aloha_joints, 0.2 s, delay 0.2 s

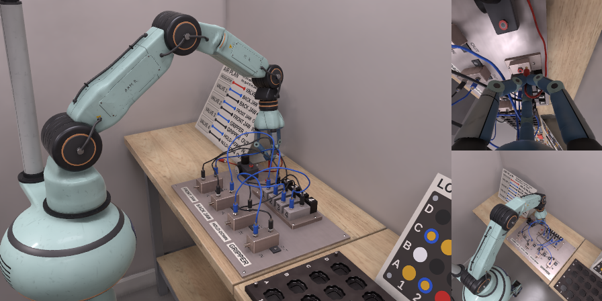R joints 2 44 77 -13 60 57, 577 -71 115, -9 -20 -98, 62 -78 10, 1, tips 0 -9 147, 8 3 147, -7 5 147. Torso joints 318. Camera -279 -1015 755, 53 73 -44, 81 -59 -2
[0.034, 0.767, 1.348, -0.234, 1.052, 0.996, 0.01, 0.000, -0.009, 0.147, 0.008, 0.003, 0.147, -0.007, 0.005, 0.147, 0.318]

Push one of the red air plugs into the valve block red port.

[0.052, 0.736, 1.417, -0.243, 1.013, 0.991, 0.00, 0.000, 0.003, 0.140, 0.007, 0.003, 0.147, -0.004, -0.007, 0.142, 0.318]
